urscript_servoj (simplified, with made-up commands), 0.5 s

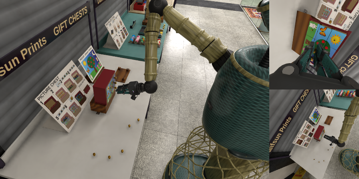R joints 122 32 24 134 20 83 49, 684 -271 170, 84 -32 -44, 44 -6 89, 9. Torso joints 701. Base. Camera 621 647 987, -3 -75 -66, -100 0 5
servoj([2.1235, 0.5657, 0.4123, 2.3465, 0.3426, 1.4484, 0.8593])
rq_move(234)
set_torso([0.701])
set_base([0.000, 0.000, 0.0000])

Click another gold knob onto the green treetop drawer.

servoj([2.0539, 0.5666, 0.3164, 2.3390, -0.0479, 1.7222, 0.9936])
rq_move(255)
set_base([0.000, 0.000, 0.0002])
